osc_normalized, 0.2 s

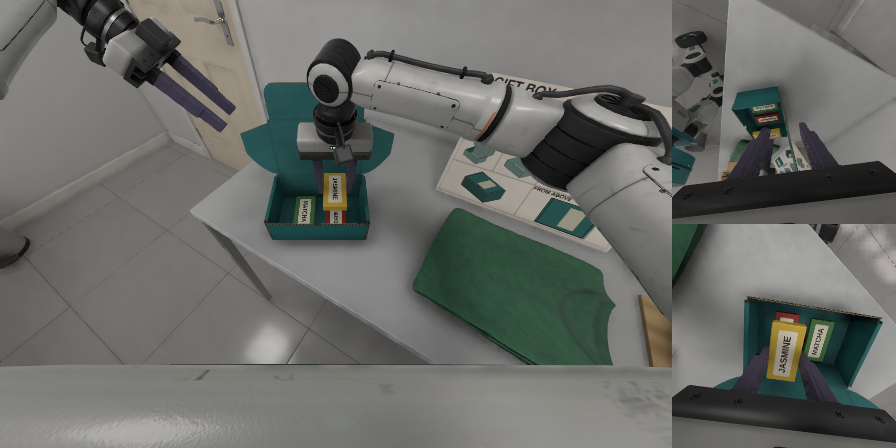R 524 3 106, 17 0 -99, 0 100 0, 53. L 603 237 238, 0 -62 -79, 100 -1 0, 57. Base. Head 0 54. Camera 143 0 487, 58 0 -81, 0 -100 0

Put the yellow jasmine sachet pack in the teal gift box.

[0.000, 0.001, -0.005, 0.000, 0.000, 0.000, 0.33, 0.000, 0.000, 0.000, 0.000, 0.000, 0.000, 0.12, 0.000, 0.000, 0.000, 0.000, 0.000]
